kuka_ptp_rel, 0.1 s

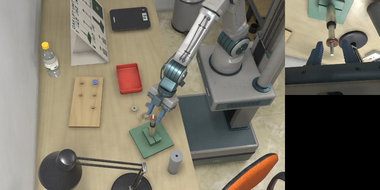R joints -23 16 18 113 -12 28 9, 471 330 206, 33 26 -91, -63 77 -1, 39. Torso joints 456. Camera 625 968 1341, -9 -54 -83, -99 13 2

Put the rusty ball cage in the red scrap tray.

; hold
